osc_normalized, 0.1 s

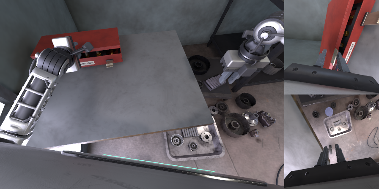R 449 -259 81, 0 0 -100, 12 -99 0, 24. L 501 333 103, 81 24 -53, -50 -19 -85, 34. Base. Head 8 60. Camera 106 9 495, 49 7 -87, 14 -99 0

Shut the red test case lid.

[0.000, 0.000, 0.000, 0.000, 0.000, 0.000, 0.57, -0.017, -0.004, -0.005, -0.014, 0.023, -0.001, 0.39, 0.000, 0.000, 0.000, 0.000, 0.000]
